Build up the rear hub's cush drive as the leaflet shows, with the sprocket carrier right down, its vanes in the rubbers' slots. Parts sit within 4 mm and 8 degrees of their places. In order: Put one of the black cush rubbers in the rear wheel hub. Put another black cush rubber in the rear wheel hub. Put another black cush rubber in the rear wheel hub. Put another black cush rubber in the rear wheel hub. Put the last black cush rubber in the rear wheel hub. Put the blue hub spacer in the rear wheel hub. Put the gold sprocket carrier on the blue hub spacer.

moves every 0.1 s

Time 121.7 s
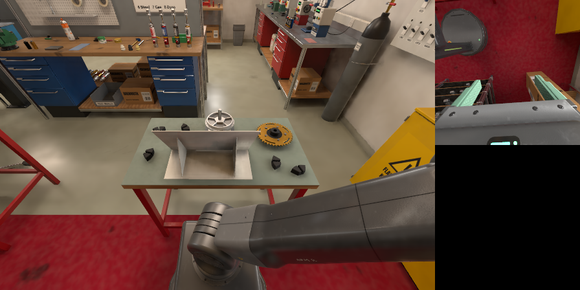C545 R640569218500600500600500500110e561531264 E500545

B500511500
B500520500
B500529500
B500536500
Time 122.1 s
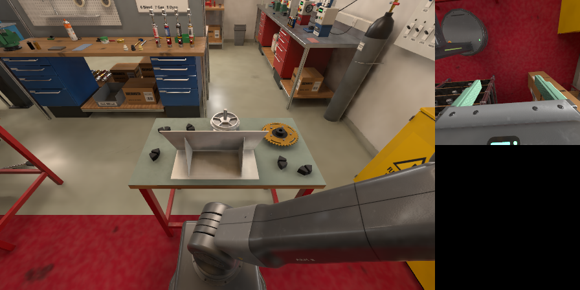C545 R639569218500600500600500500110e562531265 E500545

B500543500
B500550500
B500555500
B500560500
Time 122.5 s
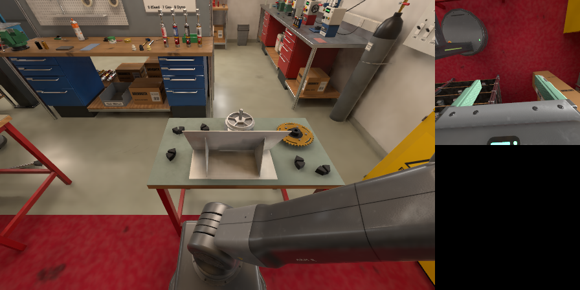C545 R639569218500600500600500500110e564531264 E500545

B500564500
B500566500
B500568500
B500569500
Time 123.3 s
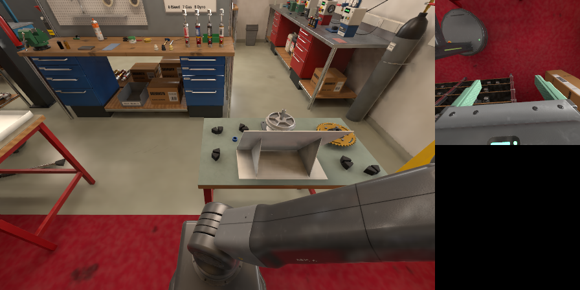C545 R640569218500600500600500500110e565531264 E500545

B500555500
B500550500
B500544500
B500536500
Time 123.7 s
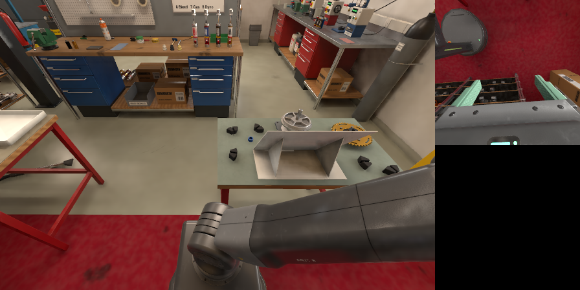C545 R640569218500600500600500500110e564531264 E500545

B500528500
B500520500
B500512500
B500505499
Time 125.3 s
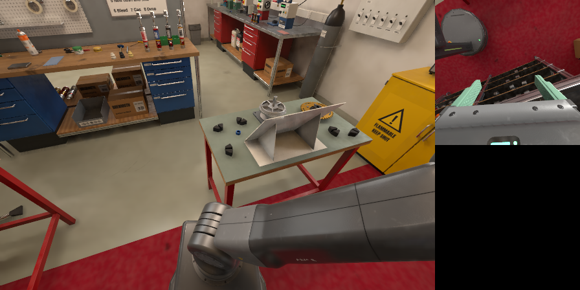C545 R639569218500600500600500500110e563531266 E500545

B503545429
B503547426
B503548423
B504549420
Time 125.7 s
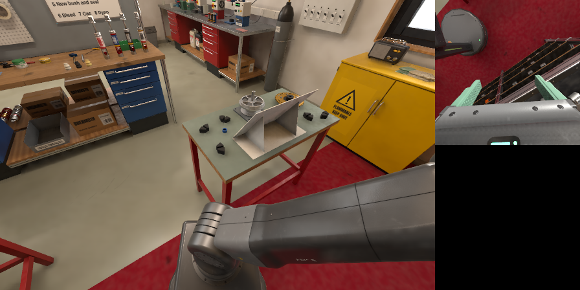C545 R640569218500600500600500500110e564531267 E500545

B504551419
B504552418
B504552417
B504551417
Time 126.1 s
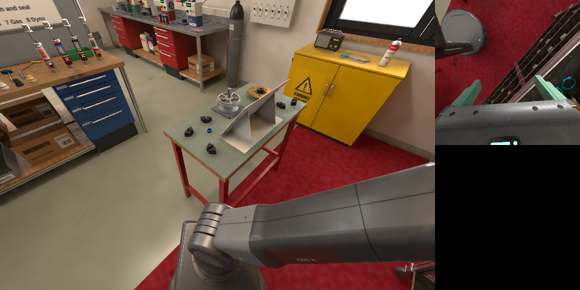C545 R640569218500600501600500500110e564531267 E500545

B504551418
B504551420
B503550421
B503548423
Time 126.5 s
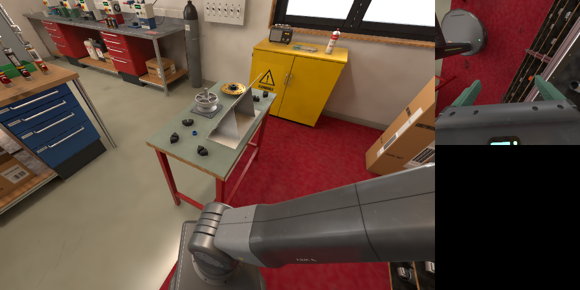C545 R640569218500600500600500500110e564531267 E500545

B503546426
B503544430
B503542433
B503539437
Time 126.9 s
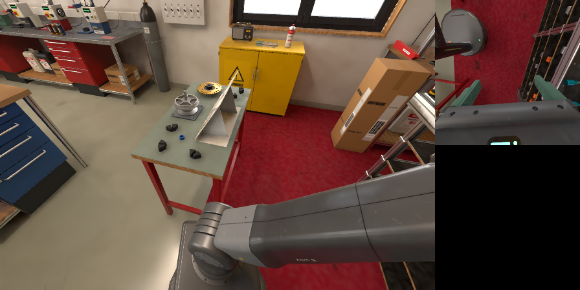C545 R640569218500600501600500500110e564531266 E500545

B502536442
B501533447
B501530452
B501527458
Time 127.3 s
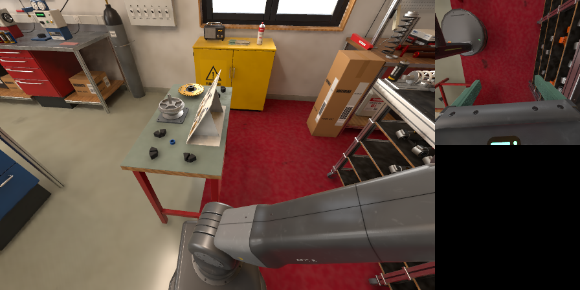C545 R640569218500600501600500500110e563531266 E500545

B501523464
B501519470
B500514477
B500510484
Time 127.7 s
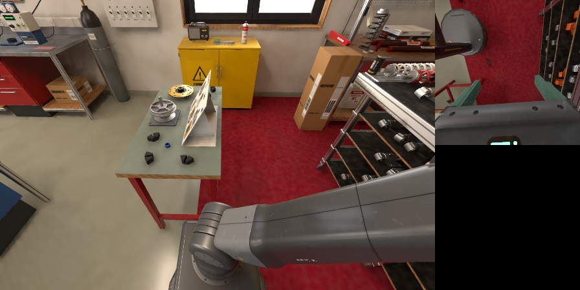C545 R640569218500600500600500500110e562531265 E500545

B500506490
B500503496
B500505500
B500512500
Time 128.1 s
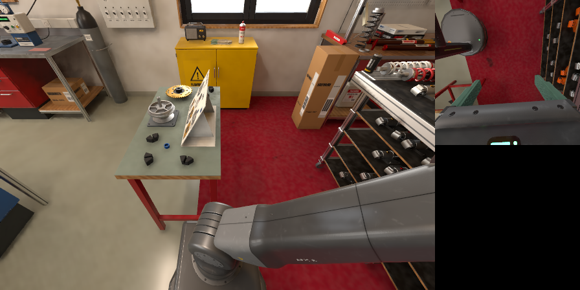C545 R640569218500600500600500500110e561531264 E500545

B500520500
B500528500
B500535500
B500542500
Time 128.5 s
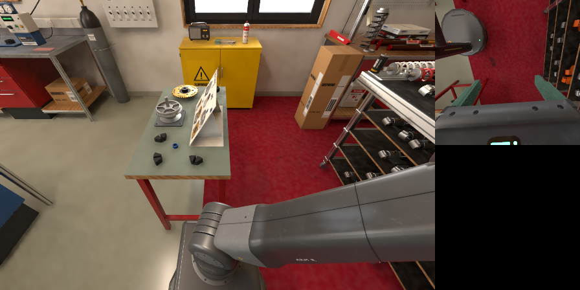C545 R640568218500600500600500500110e566530264 E500545

B500548500
B500553500
B500557500
B500561500
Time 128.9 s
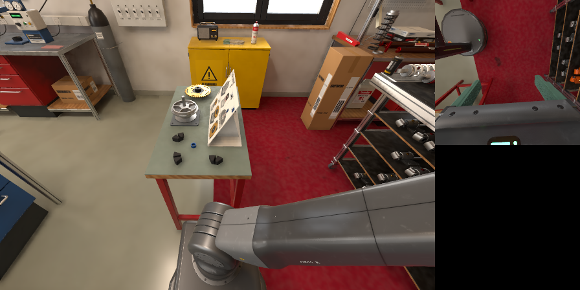C545 R644569219500600500600500500110e573533264 E500545

B500566500
B500568500
B500569500
B500570500
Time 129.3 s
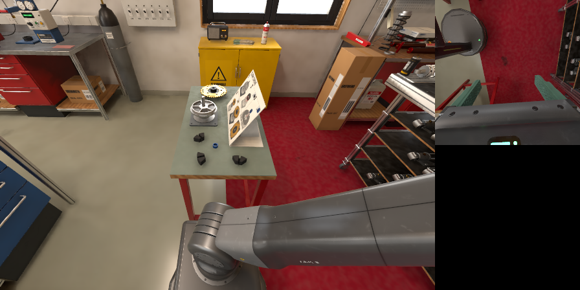C545 R644568218500600500600500500110e574533264 E500545

B500569500
B500567500
B500565500
B500561501
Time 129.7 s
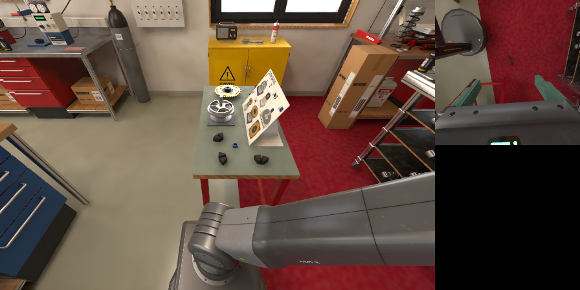C545 R641570218499600500600501500110e567532264 E500545

B500557500
B500554500
B500548500
B500541500
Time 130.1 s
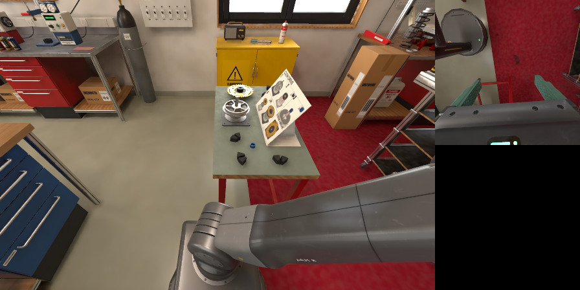C545 R640568218500600500600500500110e564530264 E500545

B500535500
B500528500
B500520500
B500511500
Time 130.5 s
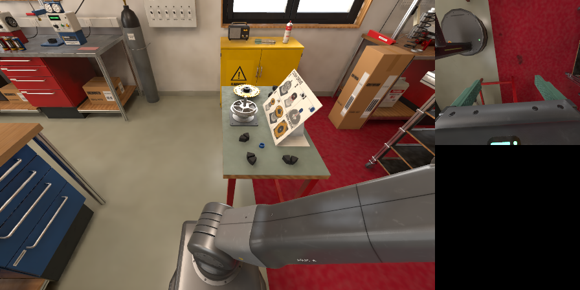C545 R640568218500600500600500500110e563530264 E500545

B500504499
B500503496
B500506490
B500511483
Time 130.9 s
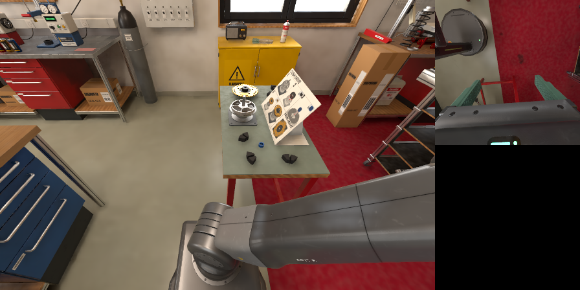C545 R640568218500600500600500500110e562530265 E500545

B500515477
B501519470
B501523464
B501527458
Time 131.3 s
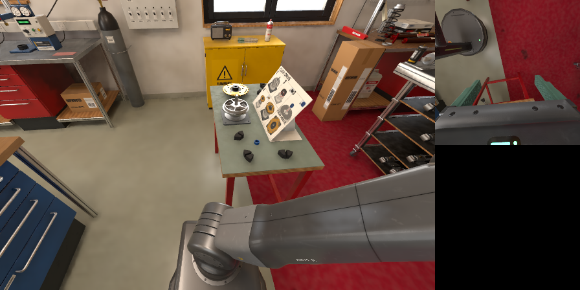C545 R639568218500600500600500500110e562530265 E500545

B501530452
B502533446
B502536441
B502539437
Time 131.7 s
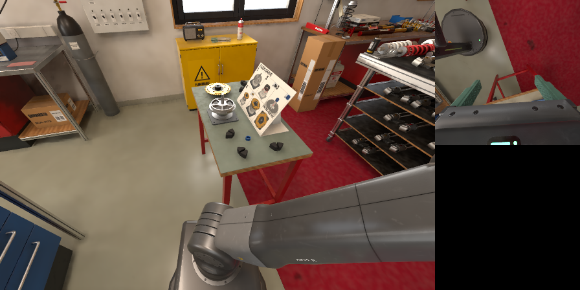C545 R639568218500600500600500500110e563530266 E500545

B502542433
B503545429
B503547426
B503548423
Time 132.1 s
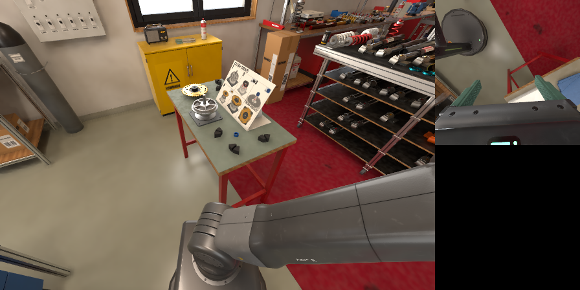C545 R639568218500600500600500500110e564530267 E500545

B504549421
B504550419
B504551418
B504552418
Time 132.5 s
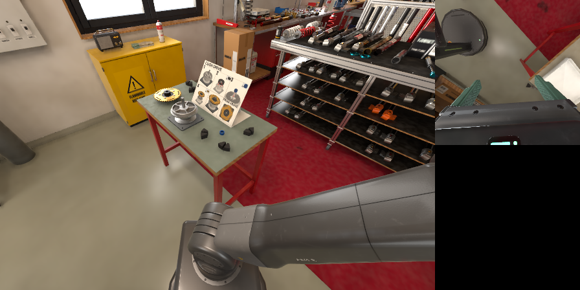C545 R640568218500600501600500500110e564530267 E500545

B504552418
B504551418
B504550419
B504549421
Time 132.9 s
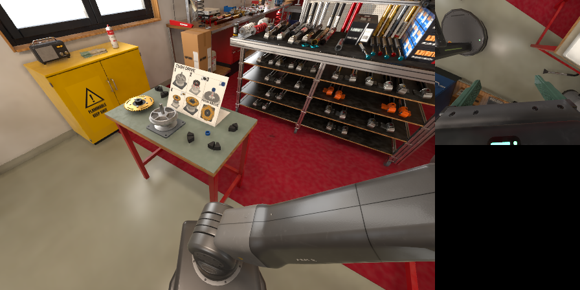C545 R640568218500600501600500500110e564530267 E500545

B503548423
B503547425
B503545429
B503542433
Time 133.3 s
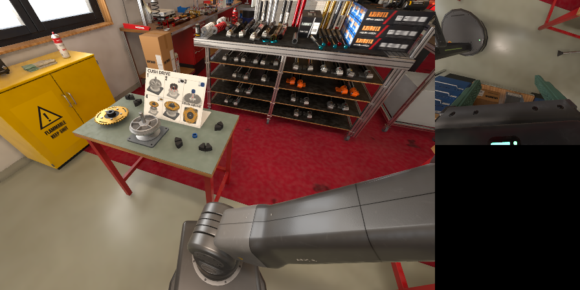C545 R640568218500600501600500500110e564530266 E500545

B502539437
B502537441
B502534446
B501530452
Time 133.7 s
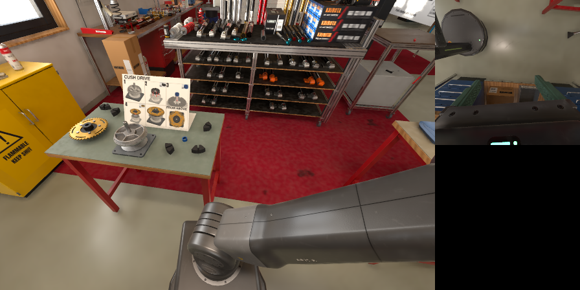C545 R640568218500600501600500500110e564530266 E500545

B501526458
B501523463
B501519469
B500515476
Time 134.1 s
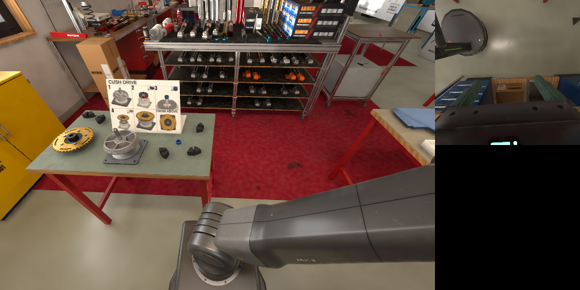C545 R640568218500600500600500500110e563530265 E500545

B500511483
B500507489
hold
B500504500
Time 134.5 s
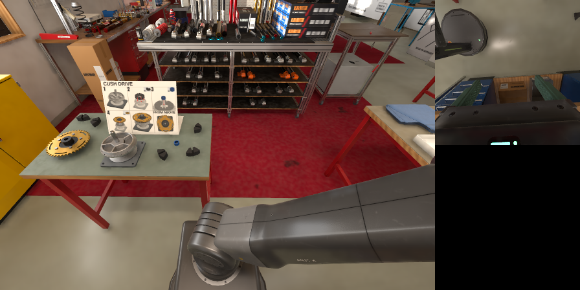C545 R640568218500600500600500500110e562530264 E500545

B500510501
B500519500
B500527500
B500534500
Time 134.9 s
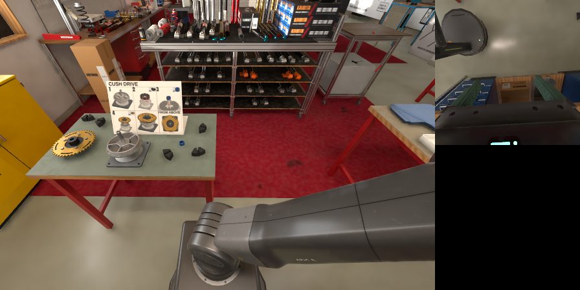C545 R639568218500600500600500500110e563530264 E500545

B500540500
B500546500
B500551500
B500556500
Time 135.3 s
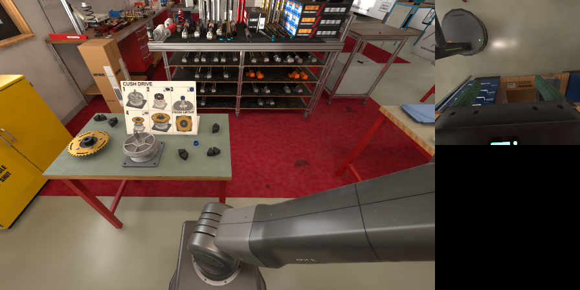C545 R639568218500600500600500500110e564530264 E500545

B500561500
B500564500
B500567500
B500569500
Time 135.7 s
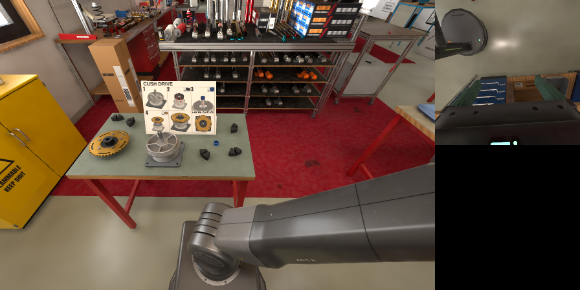C545 R639568218500600500600500500110e565530264 E500545

B500569500
B500569500
B500569500
B500567500
